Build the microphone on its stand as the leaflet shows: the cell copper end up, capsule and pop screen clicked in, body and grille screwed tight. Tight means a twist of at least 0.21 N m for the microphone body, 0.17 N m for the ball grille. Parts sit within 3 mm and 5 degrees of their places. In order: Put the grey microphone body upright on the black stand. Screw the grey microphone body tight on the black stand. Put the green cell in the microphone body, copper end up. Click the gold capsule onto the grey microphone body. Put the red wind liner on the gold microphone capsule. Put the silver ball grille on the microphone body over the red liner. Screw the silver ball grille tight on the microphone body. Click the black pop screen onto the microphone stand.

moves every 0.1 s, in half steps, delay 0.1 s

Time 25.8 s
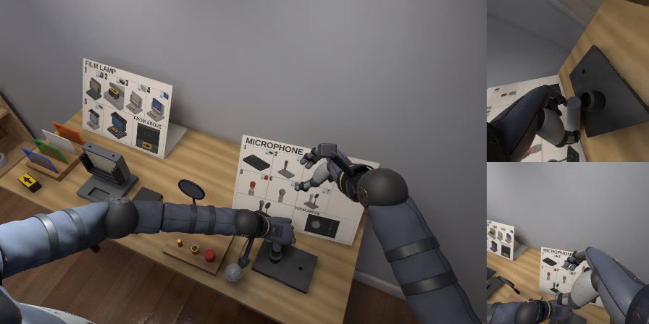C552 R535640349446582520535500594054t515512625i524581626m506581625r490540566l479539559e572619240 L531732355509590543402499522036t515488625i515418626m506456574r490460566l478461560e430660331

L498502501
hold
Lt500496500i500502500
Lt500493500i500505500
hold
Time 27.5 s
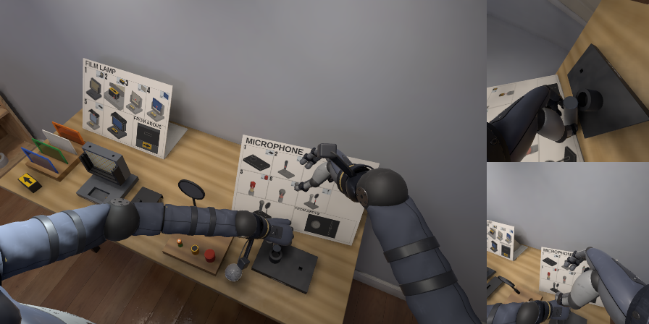C552 R535640349446582520535500594054t515512625i524581626m506581625r490540566l479539559e572619240 L531733354509590543402499522013t515474624i515435625m506456572r490460564l479461558e430660331

Lt503468488i505529488m500500497r500500497l501500497
Lm500500497r500500497l500500498
Lm500500497r500500497l500500498
hold
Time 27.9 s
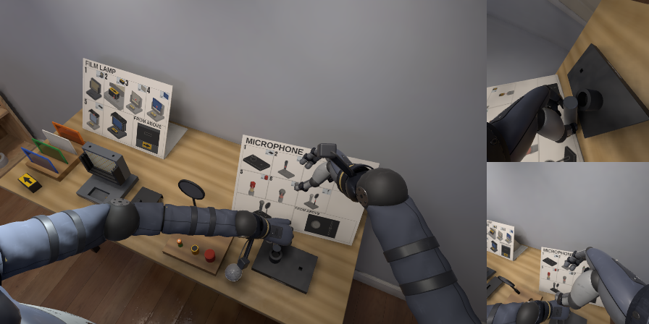C552 R535640349446582520535500594054t515512625i524581626m506581625r490540566l479539559e572619240 L531733354509590543402499522013t515473624i515435625m506456569r490460561l479461555e430660331

Li505530487m500500497r500499497l500499498
hold
L500498500m500500497l500499498
R488516503501484502500 L500488500t504469488m500500497r499499499
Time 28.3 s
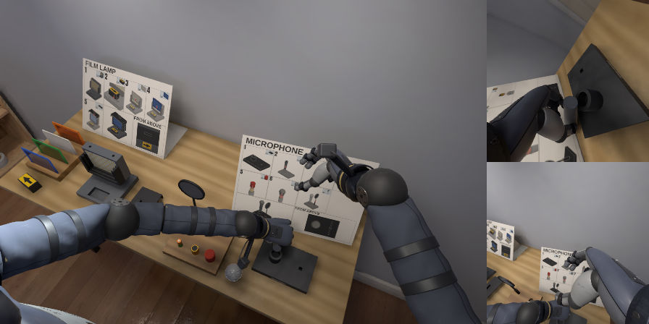C552 R535640349446582520535500594054t515512625i524581626m506581625r490540566l479539559e572619240 L531733355509590543402499522013t515473624i517435626m506456566r490459558l479460553e430660331

R475536509502462503500 L500476500
R468548514503448505500 L498464501503500501500
R465552516502444506500 L499456498507502500500m500499499r500499499l500499499
R461554513501442504500 L487454492523506499500
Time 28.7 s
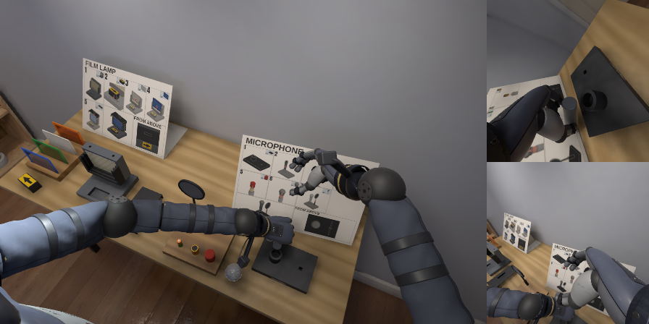C552 R530646350441580508512499599054t515512625i524581626m506581625r490540566l479539559e571624245 L531729354509590544402499522013t515473624i518435626m506456563r490459557l478459552e428659333

R458554513502440503500 L474452481544510498500
R457554514503442505500 L459456474554512498500
R457552514502442506500 L454460473558514498500
R459554515499442506500 L451464472558514498500t506469488r500499499
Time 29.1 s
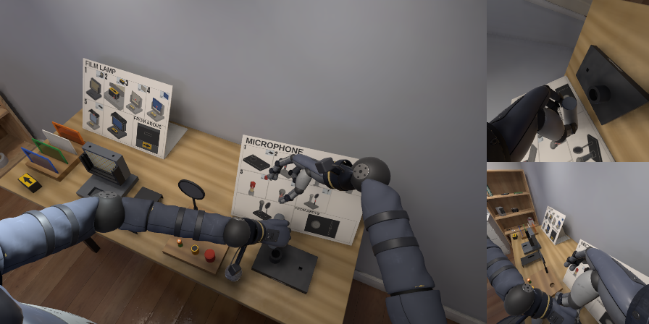C552 R522658352440578482468498595054t515512625i524581626m506581625r490540566l479539559e565633260 L526718352513574566404493527013t515473624i518435626m506455562r490458556l478458551e420662337

R459554515498442504500 L451468472558514498500
R463546512499448503500e444504587 L449472473558512498500e461514502
R471536510499458503500 L449472473558512498500e464510504
R483520504500476500500 L448472472558514498500e463510502
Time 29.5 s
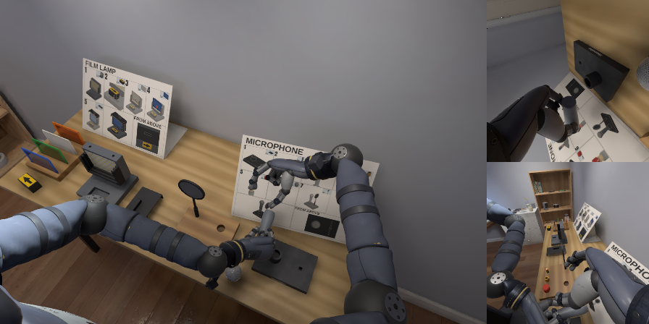C552 R513669354450575457432496573054t515512625i524581626m506581625r490540566l479539559e553637280 L515710347522540589407482532013t517473624i518435626m506455562r490457556l478458551e409666337

R493508500 L449474473558514498500e463510502
L450472475559512495500e466506506
R502500499500500500500 L450472478559512495500e468502506
L455476482550512496500e472498509
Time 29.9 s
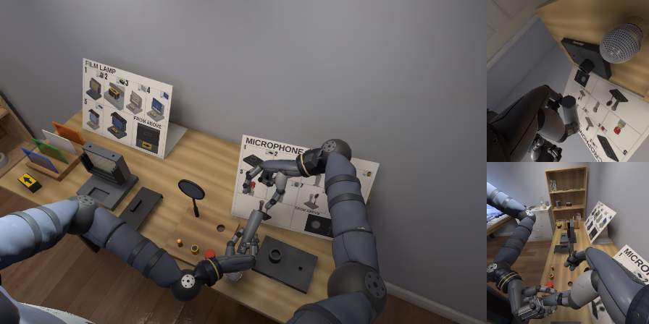C552 R511672355454575452424496565054t515512625i524581626m506581625r490540566l479539559e549637286 L505702341533498595410470531013t518473624i518435626m506455562r490457556l478458551e401668338

L464482485540510495500e478496507
L478488493525506498500
hold
L500498500
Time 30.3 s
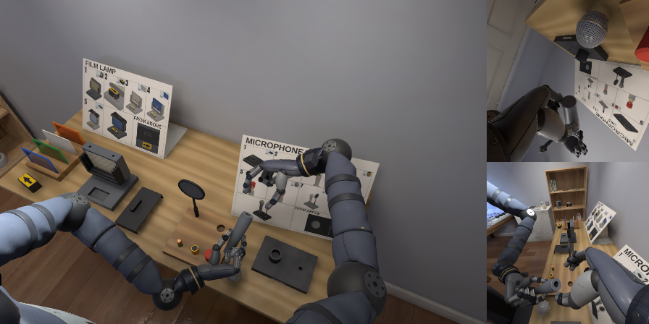C552 R511672355454575452424496565054t515512625i524581626m506581625r490540566l479539559e549637286 L497697338539470587411464527013t518473624i518435626m506455562r490457556l478458551e396667340

L502500499502498499500
hold
L500498500500500500500
hold
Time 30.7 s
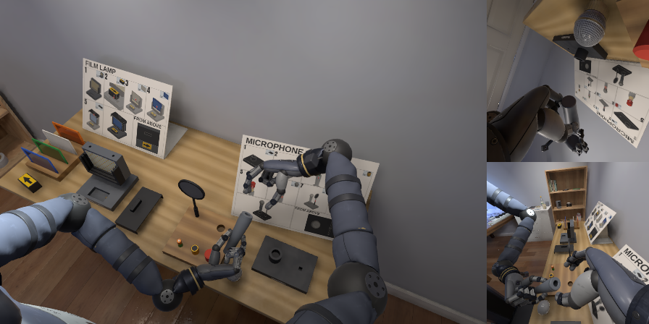C552 R512672355454575452424496565054t515512625i524581626m506581625r490540566l479539559e549637286 L497697338538469587411463526013t518473624i518435626m506455562r490457556l478458551e396668339

hold
R494512494498498501500
R486526490496498501500
R482536488494496502500
